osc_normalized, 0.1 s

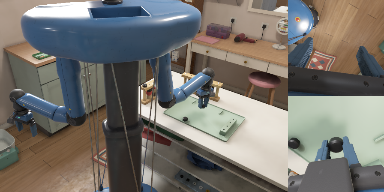R 214 -574 876, 0 0 -100, 17 -99 0, 30. L 220 472 864, 0 0 -100, 64 77 0, 94. Base. Camera -1007 152 1768, 82 -23 -52, -26 -97 2

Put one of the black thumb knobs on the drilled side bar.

[0.043, -0.041, 0.008, -0.012, -0.001, 0.114, 1.00, 0.000, 0.000, 0.000, 0.000, 0.000, 0.000, -1.00, 0.000, 0.000, 0.000]
